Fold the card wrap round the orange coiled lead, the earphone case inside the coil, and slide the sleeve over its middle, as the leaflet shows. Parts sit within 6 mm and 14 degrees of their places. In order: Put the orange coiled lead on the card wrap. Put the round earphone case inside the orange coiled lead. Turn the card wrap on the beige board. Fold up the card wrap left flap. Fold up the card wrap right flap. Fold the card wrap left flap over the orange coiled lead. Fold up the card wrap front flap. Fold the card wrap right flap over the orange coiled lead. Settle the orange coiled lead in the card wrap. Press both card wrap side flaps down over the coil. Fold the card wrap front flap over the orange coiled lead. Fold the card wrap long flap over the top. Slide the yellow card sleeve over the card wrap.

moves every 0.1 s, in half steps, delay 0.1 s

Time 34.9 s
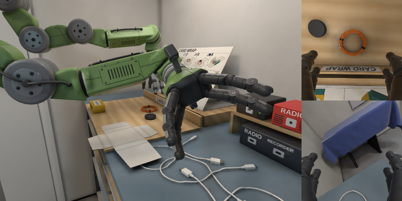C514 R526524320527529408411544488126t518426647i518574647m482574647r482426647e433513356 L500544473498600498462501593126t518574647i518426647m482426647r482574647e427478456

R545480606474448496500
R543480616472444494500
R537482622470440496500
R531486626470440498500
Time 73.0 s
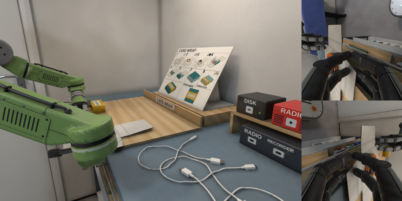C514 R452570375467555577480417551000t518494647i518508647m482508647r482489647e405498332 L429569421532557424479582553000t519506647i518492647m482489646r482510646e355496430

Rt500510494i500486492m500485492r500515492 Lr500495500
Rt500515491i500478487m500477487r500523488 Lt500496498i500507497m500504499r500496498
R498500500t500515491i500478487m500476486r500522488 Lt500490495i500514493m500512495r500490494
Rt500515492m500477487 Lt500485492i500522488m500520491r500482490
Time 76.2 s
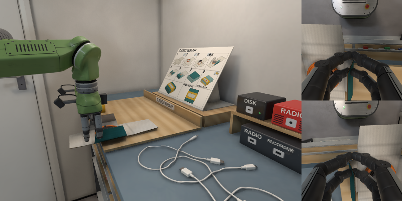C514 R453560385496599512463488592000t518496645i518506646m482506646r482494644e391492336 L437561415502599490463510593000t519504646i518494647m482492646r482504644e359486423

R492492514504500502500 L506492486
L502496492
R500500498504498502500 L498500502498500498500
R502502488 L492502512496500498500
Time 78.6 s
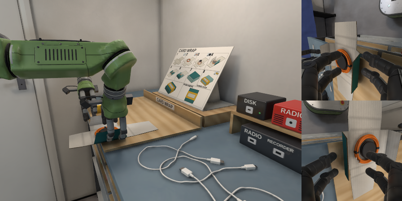C514 R470557391480587546468450581055t518464646i518535647m482536647r482464646e407491339 L437555422527567431476574563040t519528646i518472646m482471646r482528646e356490429

R528494512504502500500 L498496506478500490500
R512496504 L498496502
R502498500502500498500 L498498500496500498500
R498498498
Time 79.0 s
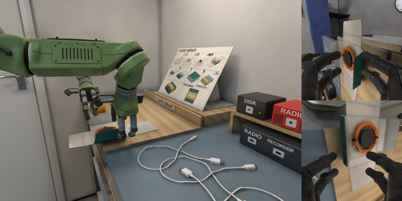C514 R475556393480586548469448580055t518464646i518535647m482536647r482464646e415490342 L438554423531555423481583552040t519528646i518472646m482471646r482528646e360491432

hold
hold
hold
hold
L500498498
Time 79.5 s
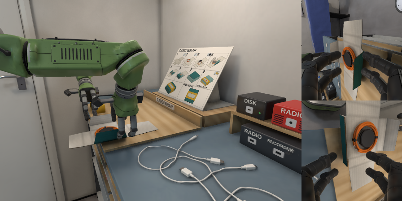C514 R475556393480585548469448579055t518464646i518535647m482536647r482464646e415490342 L438554423531555422481584552040t519528646i518472646m482471646r482528646e360492433

hold
hold
hold
R492498514498500500500 L502496486
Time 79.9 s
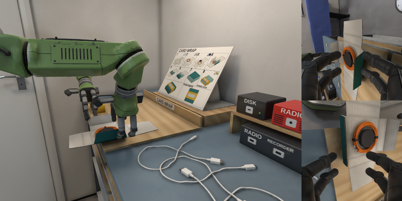C514 R475556393481585548469448579055t518464646i518535647m482536647r482464646e414490342 L438554423531555422481583552040t519528646i518472646m482471646r482528646e360492433

R486496526496500498500 L506494470
R482492532494500498500 L508488464502500500500
R482488530492500496500 L510484468504500502500
R484488532490500496500 L510484470504500502500
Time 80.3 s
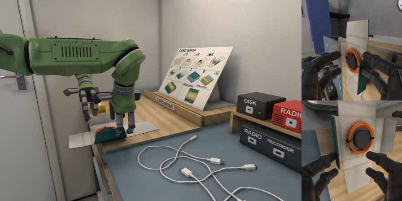C514 R473556398481587545468451581056t518464646i518536647m482536647r482464646e413490343 L439553418531556423481583553040t519528646i518472646m482471646r482528646e359491431

R486494532488500494500 L512490470504500502500
R486498530488500494500 L510496470504500502500
R486502528488500494500 L510498470504500500500r500499500
R486504526490500494500 L508502474504500500500r500499500
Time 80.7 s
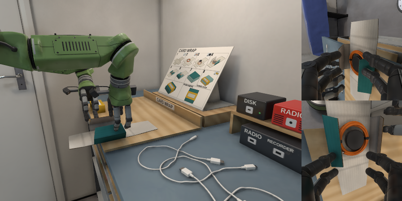C514 R470555404485591538466459585056t518463646i518536647m482536647r482464646e412489346 L442551412530559425479581555040t519528646i518472646m482471646r482529646e358491429

R488506522490500496500 L508506476504500502500r500499501
R490508518490500496500 L508508480504500502500
R492510516488500494500t500502500 L506508484504500502500
R492512514486500494500t500502501 L504508490
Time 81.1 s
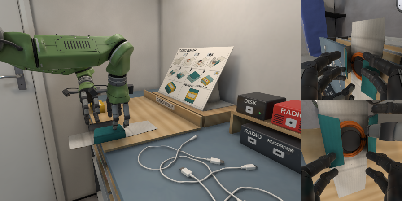C514 R469556409488595530465468588056t519463646i518536647m482536647r482464646e412489349 L444553407529562427478579558040t519528646i518472646m482471646r482527647e358491428

R492512512484500492500 L502508492
R494510508480500490500
R494508506476500488500 L498502498
R496508506474500488500t500499500 Lr500502500
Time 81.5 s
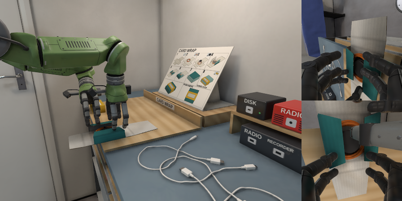C514 R468559411494598517463482591054t518466647i518536647m482536647r482464646e412489353 L445554406529562427478578558040t519528646i518472646m482471646r482526647e358491427

R496508504476500490500 L498502498
R498504502484500494500t500498499 Lr500503500
Lr500501500
R498500498500500498500
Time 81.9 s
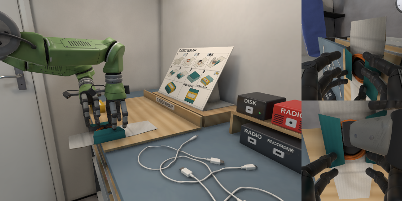C514 R467560412500600502463498593056t518464647i518536647m482536647r482464646e412487358 L445554406529562427478578558040t519528646i518472646m482471646r482528647e358492427

L498498498
hold
L498498500
Rt500500501 L494492508502498500500
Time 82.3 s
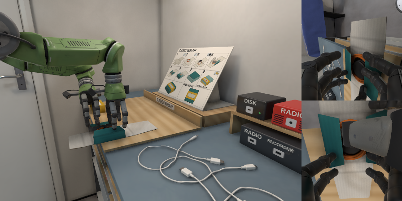C514 R467560412500600503463497593057t518464646i518536647m482536647r482464646e412487358 L444554406529562427478578558040t519528646i518472646m482471646r482528647e358492427

R498500498500500502500 L486486514
R500500500496500512500 L470486516502498500500
R502504500490500520500 L456490514502498500500
R504504502488500524500t500501500i500499500 L440498510
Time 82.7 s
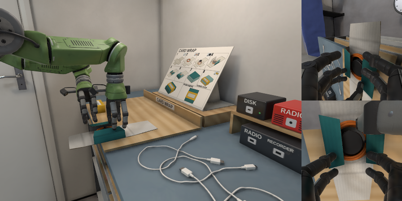C514 R467560412495600501463497593057t518463647i518536647m482536647r482464646e414486359 L440552409530563429477577559040t519528646i518472646m482471646r482528647e355491427

R504506502488500526500 L432510504
R504506502488500526500 L434534492
R504504500488500526500e562468544 L442556480e468502484
R504504500490500522500 L452566470
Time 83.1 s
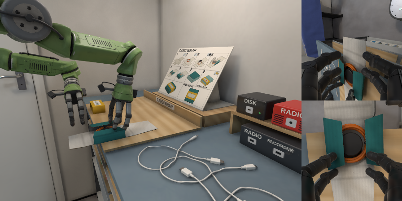C514 R468562412476597491463499593056t518464647i518536647m482536647r482464646e426479369 L427557409530564429477577559040t519528646i518472646m482471646r482528647e345490422

R502502500494500518500 L464562462
R500500498496500510500 L488540452
L510516444
Rt500500499 L524500442
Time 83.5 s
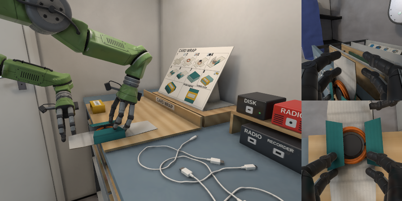C514 R468562412465593487463500593056t518464647i518536647m482536647r482464646e436474375 L423567401530564429477577559040t519528646i518472646m482471646r482528647e341492421

Ri500499500 L526498444
L520490464
L508480488
L504458500
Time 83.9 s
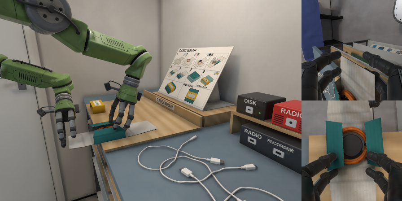C514 R468562412465593487463499593056t518464646i518536647m482536647r482464646e436474376 L427566392530564429477577559040t519528646i518472646m482471646r482528647e341493422

Rt500500501 L506440502
L518434508498500504500
L532438514496500508500r500499499
L546446520496500508500
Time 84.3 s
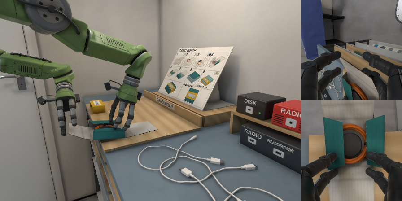C514 R468562412466593487463500593055t518464647i518535646m482536647r482464646e436474376 L429555393529564429475577559040t519528646i518472646m482471646r482529647e340490421

R498502498t500499500 L552460522496500508500r500498500
L550476520496502508500
L544488518496502508500
Ri500501500 L536498514496502508500m500501500r500497500
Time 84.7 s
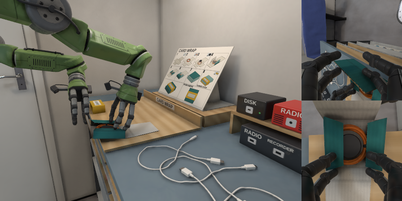C514 R469562413466593487463500593056t518463647i518535646m482536647r482464646e436474376 L439548397525563426470577556040t519528646i518472646m482471646r482530647e350488424

L528504512498500508500
L520508508r500497499
L520510508
Rt500501500 L516510508500500496500
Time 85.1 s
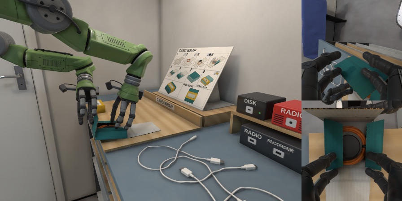C514 R470561413467594488464499593056t518463647i518536646m482535646r482464646e436473376 L443550399521563425465576554040t519528646i518472646m482472646r482528647e358488426

Rr500500501 L516506508r500498500
L514506506r500497500
L514504504
L514500504
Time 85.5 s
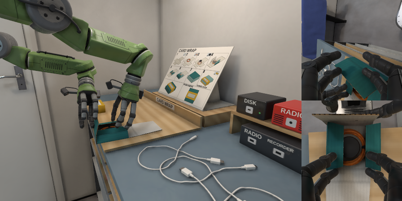C514 R470561414467594488464499593056t518464647i518536646m482535646r482464647e436473376 L443553399520562425464576554040t519528646i518472646m482472646r482529647e360490427

Rm500502501 L514500504
L514500502
L514498502
hold
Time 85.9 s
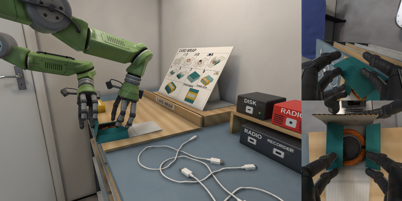C514 R470561414468594488464499593056t518464647i518536646m482535646r482464647e436473376 L443554400520563425464576554040t519528646i518472646m482472646r482526647e360490427

Rm500502501
Lr500501500
R484510486m500502501
R484510484
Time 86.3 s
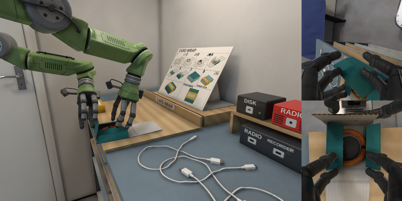C514 R470561414468594488464499593056t518464647i518536646m482536646r482464647e436473376 L443554399520563425464576554040t519528646i518472646m482472646r482526646e360490427

R486510482 Lr500502500
R486510480
R486510480r500497500 Lr500503500
R486510480r500495500
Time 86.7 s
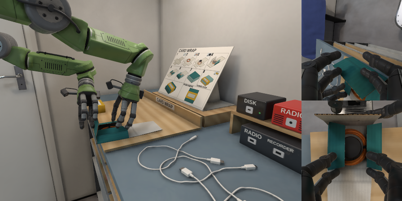C514 R471561412467594489464499593056t518464647i518536646m482538647r482468646e436474375 L443554399521563425464576554040t519528646i518472646m482472646r482526646e360490427

Rm500499500 L508496496500502494500
Rr500492501e488528490 L502494488500504494500r500503500
Rr500491501e488528492 L494494486r500503500
R486508490r500491501 L488494490
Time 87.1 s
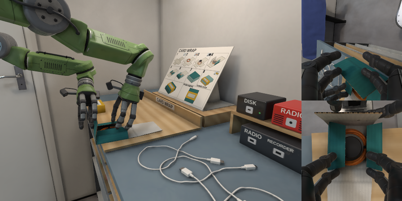C514 R471561411467594488465499594056t518464647i518536646m482537646r482467646e436475374 L443553398520563425466576554040t519528646i518472646m482472646r482528646e360490427

Rm500499501r500493501 L484490492502502494500
Rr500496501 L484486492502502494500
L486484492502502494500
Rm500499500r500500501 L492482496502500494500r500499500
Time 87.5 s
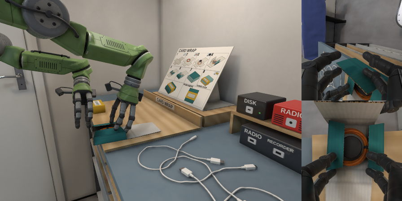C514 R470562410466593487463499593056t518464647i518536646m482536647r482460647e435477373 L440551396521563425468577555040t519528646i518472646m482472646r482530646e356489425

Rr500501500 L498480498r500498500
Rr500502500 L502482500
Rr500503499 L502486500r500497500
Rm500500499r500503499
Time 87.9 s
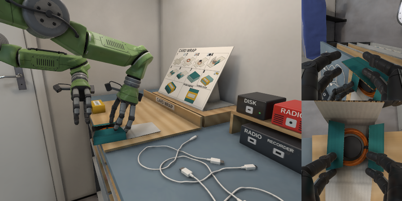C514 R469562410465593487463500593056t518464647i518536646m482536647r482461647e435477374 L440548396523563426470577556040t519528646i518472646m482472646r482530647e353488425

hold
Rr500502500
L498496498504502500500t500504500i500497500m500496500r500502500
L488480494522504496500t500509500i500491500m500491500r500509500
Ri500501501 L478464492540508492500t500514500i500486500m500486500r500517500
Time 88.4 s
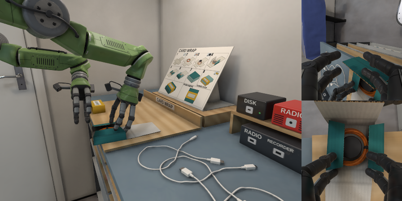C514 R469562410465593487463500593056t519464647i518536646m482535646r482464647e435477374 L440547396522565427470576558044t519530646i518470646m482470646r482529647e353488425

L476462490550508490500t500516500i500483500m500483500r500523499
Re502498500 L484474490552504488500t500517500i500482500m500482500r500527498e452492494
L494498494550500484500t500517500i500482500m500482500r500529496
L504522498548496480500t500517500i500482500m500482500r500529495
